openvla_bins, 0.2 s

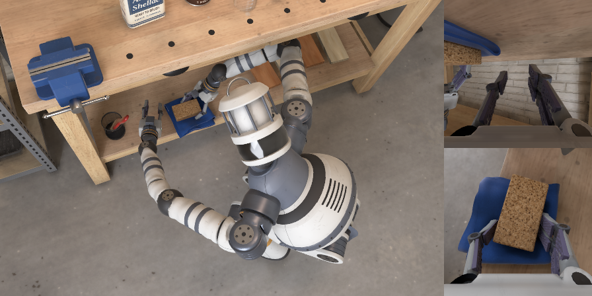R -124 -164 1816, -51 53 68, -59 -79 17, 78. L -276 -164 1752, -2 -74 67, -100 -4 -7, 40. Camera 1664, 8 -37 -93

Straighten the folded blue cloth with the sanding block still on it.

128 128 128 128 128 128 165 135 145 120 127 118 133 127
